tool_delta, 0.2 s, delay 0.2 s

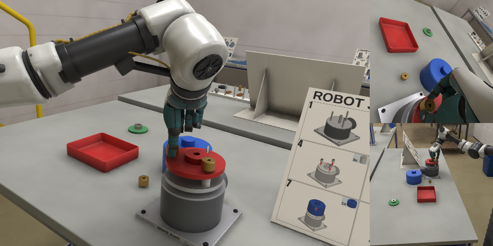R -5 234 522, 0 100 1, -8 -1 100, 9, tips 18 30 124, 16 63 125, 6 45 62, -10 42 56, -22 42 51. Base. Camera 387, 3 33 94, 100 -8 0

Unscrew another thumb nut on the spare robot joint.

R500502501501500491491t497513497i502490497m500500500r500502499l500500500 B500500500
